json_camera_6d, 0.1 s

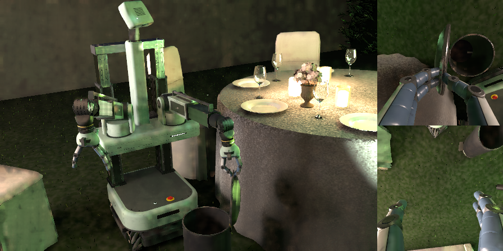R -388 160 1468, 5 94 34, 99 1 -17, 126, tips 0 -75 146, 12 74 147, -12 74 147. L 209 223 1715, 19 93 31, -97 12 22, 0, tips 0 11 145, 12 -7 146, -12 -7 146. Camera 1430, -5 -94 -35
{"right": {"position": [-0.388, 0.160, 1.468], "rotation": [0.164, -0.347, 0.923, 0.985, 0.014, -0.170], "gripper": 0.126, "thumb": [0.000, -0.075, 0.146], "index": [0.012, 0.074, 0.147], "middle": [-0.012, 0.074, 0.147]}, "left": {"position": [0.209, 0.223, 1.715], "rotation": [-0.170, 0.346, -0.923, -0.967, 0.120, 0.224], "gripper": 0.000, "thumb": [0.000, 0.011, 0.145], "index": [0.012, -0.007, 0.146], "middle": [-0.012, -0.007, 0.146]}}

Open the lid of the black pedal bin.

{"right": {"position": [-0.388, 0.159, 1.469], "rotation": [0.164, -0.347, 0.924, 0.985, 0.013, -0.170], "gripper": 0.126, "thumb": [0.000, -0.075, 0.146], "index": [0.012, 0.074, 0.147], "middle": [-0.012, 0.074, 0.147]}, "left": {"position": [0.204, 0.223, 1.716], "rotation": [-0.171, 0.346, -0.922, -0.966, 0.125, 0.226], "gripper": 0.000, "thumb": [0.000, 0.003, 0.141], "index": [0.012, -0.001, 0.143], "middle": [-0.012, -0.001, 0.143]}}
